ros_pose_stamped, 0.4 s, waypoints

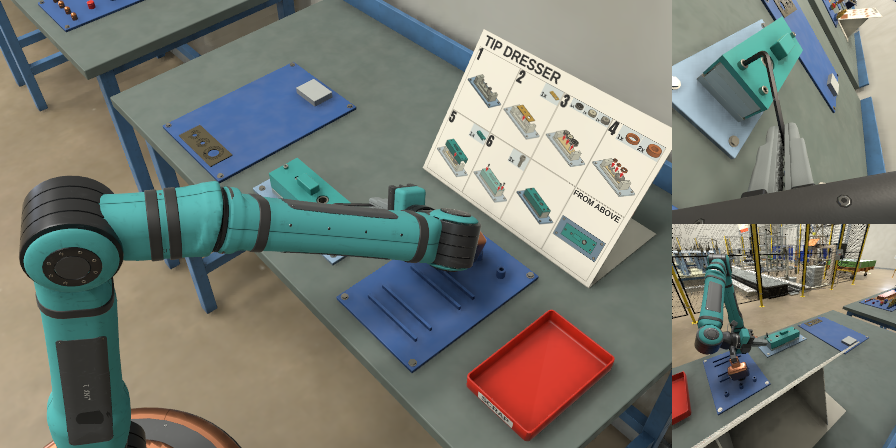R 617 -263 90, 40 82 -40, 47 19 86, 4. Camera -177 -740 1018, 56 40 -72, 52 -85 -7
pose: {position: {x: 0.6167, y: -0.2634, z: 0.0902}, orientation: {x: 0.327, y: 0.772, z: 0.545, w: 0.031}}
gripper: {position: 0.0038}

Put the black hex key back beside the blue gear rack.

pose: {position: {x: 0.6238, y: -0.2542, z: 0.1118}, orientation: {x: 0.319, y: 0.796, z: 0.514, w: 0.007}}
gripper: {position: 0.0000}
